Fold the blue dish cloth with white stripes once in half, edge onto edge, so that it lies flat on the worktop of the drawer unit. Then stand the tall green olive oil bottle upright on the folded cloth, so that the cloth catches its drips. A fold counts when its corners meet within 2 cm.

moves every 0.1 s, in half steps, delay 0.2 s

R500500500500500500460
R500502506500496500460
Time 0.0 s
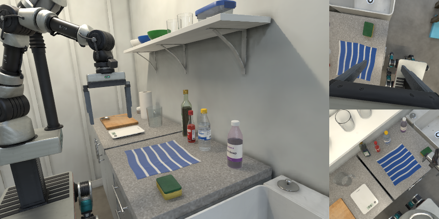C513 R447547426500600500410500457128e365450447

R499506516500488500460
R497512534500472500460
R495520557500454500460
R495526579500438500469
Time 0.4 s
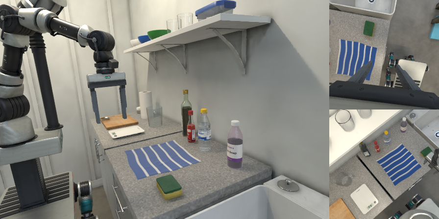C513 R446548428500600500413500451065e365450447

R494532598500424500500
R494536606500416500500
R492538608500412500500
R491538609500412500500
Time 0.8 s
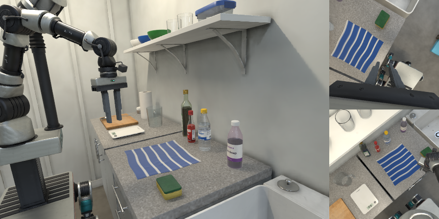C513 R445553443500600500438500421034e364449450

R492540610500412500500
R492544610500412500500
R492550610500412500500
R492558608500412500500
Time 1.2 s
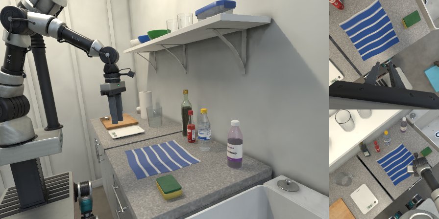C513 R444559460500600499484499401034e365450452

R491566606501412501500
R494576603503412500500
R494586600503412500500
R494596595501416499500
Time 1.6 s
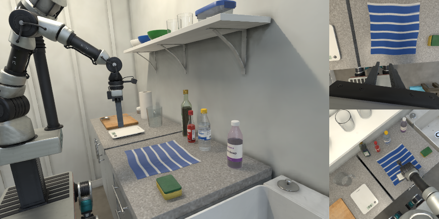C513 R443570478500600499534500406034e372453455

R493602586500420500500
R495600574500430500500
R496592561501440499500
R496576544501456499500
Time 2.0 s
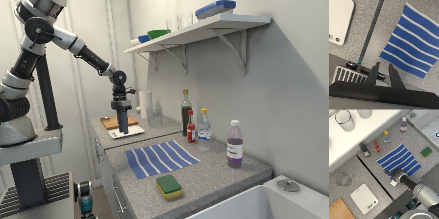C513 R442586492499600499572500431034e383460458

R496556530501470499500
R499534518501482499500
hold
hold
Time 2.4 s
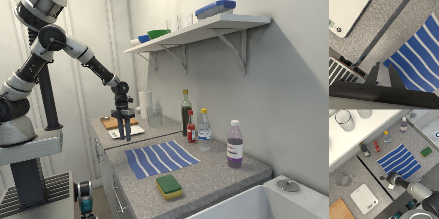C513 R441596498500600500585500447034e389465460

hold
hold
R496514493
R491528489
R489544483499498501500
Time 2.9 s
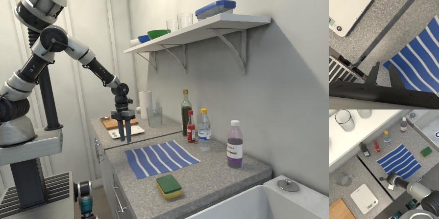C513 R441597499500600500586500449034e390466460

R489552483
R490554485
R493550490
R497542494
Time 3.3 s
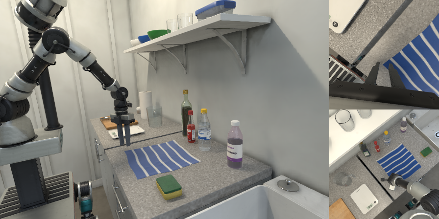C513 R439604496500600500586500450034e393469460

R500534497
R504522496
R508516494500500500489
R511516491
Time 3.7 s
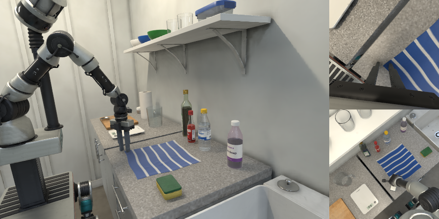C513 R439609495500600500586500450034e395471461

R510516493501498501489
R514516491501500501500
R511516491501500501494
R513516490501500501495
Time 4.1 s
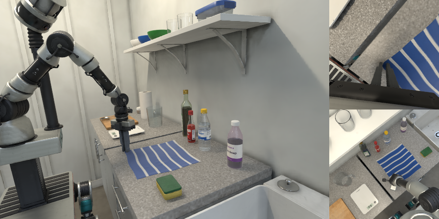C513 R441609494501600499587499450011e396471460

R507514493501500501495
R506496494
R504476493500498503500
R506446491500490500500
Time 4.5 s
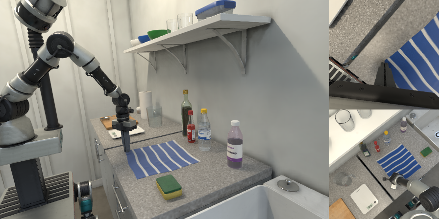C513 R443609493501600500587500450002e396472459

R508420486500478500500
R513416479500466500500
R520422472500458500500
R524434464500452500500
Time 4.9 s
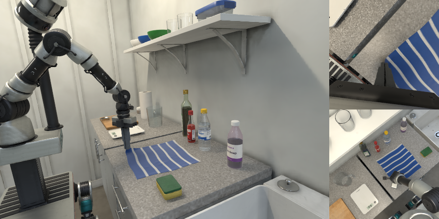C513 R444601492501600500590500456002e392467455

R528442457500450500500
R534454449499450501500
R538464442499450501500
R539478435500452500500
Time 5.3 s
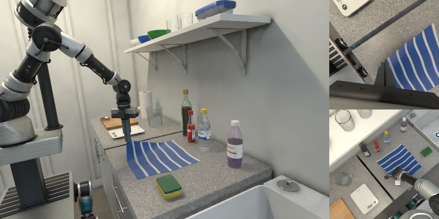C513 R448590486501600500598499482002e388465448

R541486428500452500500
R543492419500458500500
R545498409500468500500
R545500398500480500500
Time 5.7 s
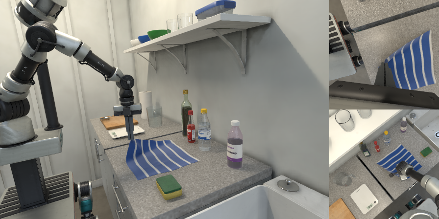C513 R454586475500600500600500509002e389467440

R543504391
R536510389500506500500
R529516397499518499500
R522520409499532499500
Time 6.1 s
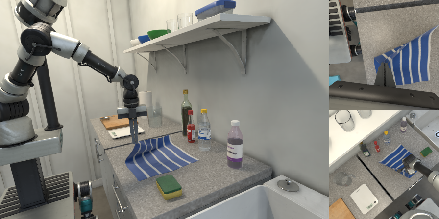C513 R462586459500600500598500520002e390471432

R516522421499540499500
R512526428500546500500
R512526433500548500500
R510526439500548500500
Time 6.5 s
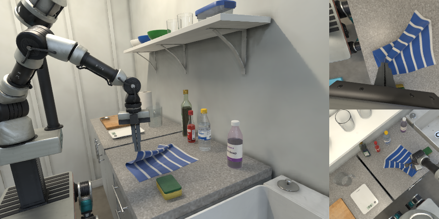C513 R465589444500600500600500503002e391474427

R507526445499550499500
R505524452500550500500
R504522456500550500500
R505520463500548500500
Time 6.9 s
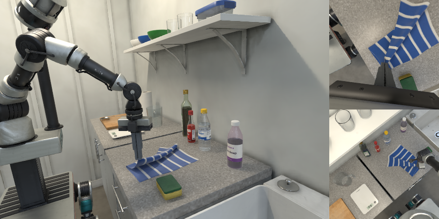C513 R467594434500600500597500475002e392476425

R504518470500548500500
R503514477500546500500
R501510484500544500500
R500504492500534500500
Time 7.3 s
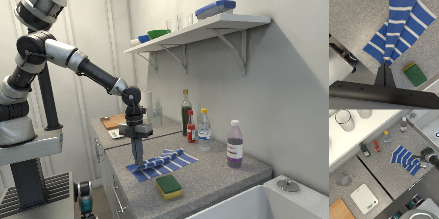C513 R468597428500600500586500450002e394478425

R501502496499524499500
hold
R500500500500506500500
hold
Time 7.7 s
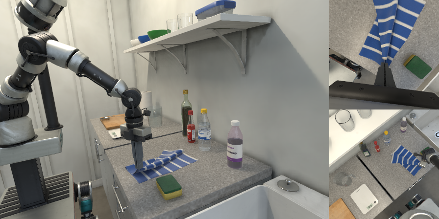C513 R468598427500600500575500434002e394478426

hold
hold
R500504497500506500500
R500508494500514500500
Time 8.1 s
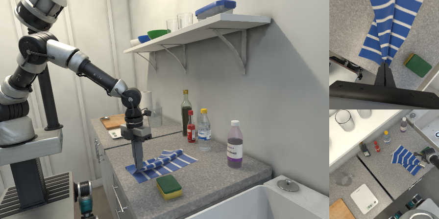C513 R468598427500600500574500433002e394478426

R500514492500526500500
R500518492500536500500
R500522489500542500500
R500522489500544500500
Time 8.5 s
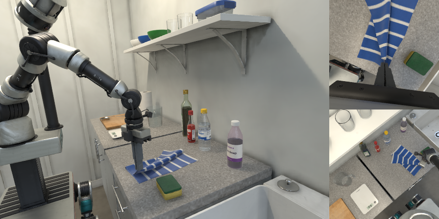C513 R468600426500600500566500425002e395479426

R500524489500546500500
R500522489500546500500
R500524492500546500500
R500522492499546501500
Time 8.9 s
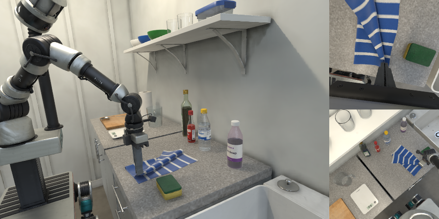C513 R468603424500600500545500411002e397480427

R499520493500542500500
R500518494500538500500
R499516496500528500500
R500516497500518500500
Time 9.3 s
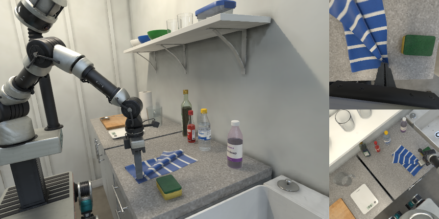C513 R468607423500600500522500402002e398482429

R500512494
R500506492500504500516
R501502487
R503502480
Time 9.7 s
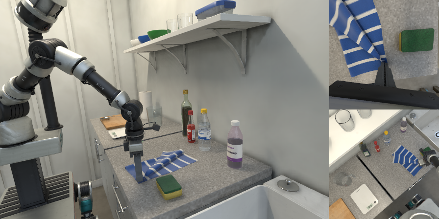C513 R468609422500600500514500401006e399483429

R504502473
R504502467
R504498465
R504490467500500500516
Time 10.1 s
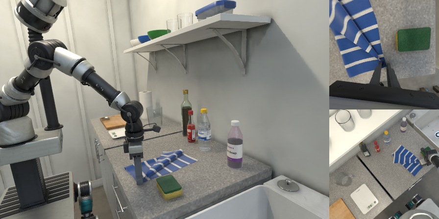C513 R468609418500600500514500401018e399484427

R504460476
R504430493
R513414530500496500500
R524420566500490500500
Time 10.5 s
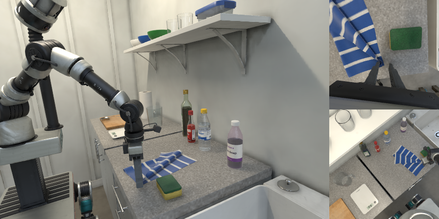C513 R469604414500600500514500401034e397483425

R537446602500484500500
R543472621499482501500
R548490634499482501500
R549498638500480500500
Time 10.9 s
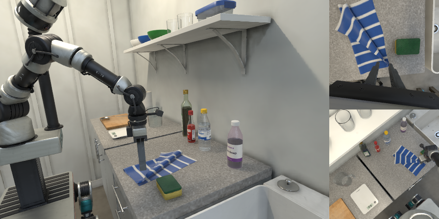C513 R474593427500600500520500402034e397479432

R549500638500480500500
R549500638500480500500
R548500640500480500500
R549500638500480500500
